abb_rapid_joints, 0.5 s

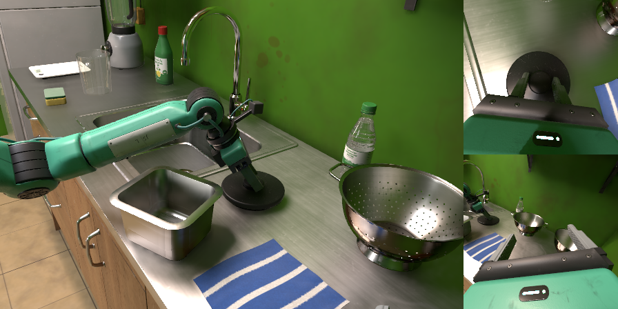R joints 6 42 13 138 -127 50 -18, 540 -298 1191, 90 43 -7, 42 -80 43, 110. L joints 49 26 -34 80 -135 77 0, 781 217 958, 49 -25 -83, -45 -89 1, 49. Torso joints 680. Camera 296 -329 1418, 53 70 -48, 81 -59 5
T_ROB_R: MoveAbsJ [5.6,42.2,12.6,138.4,-127.3,49.8,-17.6], vmax, fine, tool0;
T_ROB_R: g_MoveTo 110.0;
T_ROB_L: MoveAbsJ [49.0,25.9,-33.8,80.2,-134.9,77.4,-0.1], vmax, fine, tool0;
T_ROB_L: g_MoveTo 49.4;
Set_torso [680.4];

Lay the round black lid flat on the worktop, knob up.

T_ROB_L: MoveAbsJ [48.9,25.8,-33.9,80.0,-134.9,77.1,-0.1], vmax, fine, tool0;
T_ROB_L: g_MoveTo 39.4;
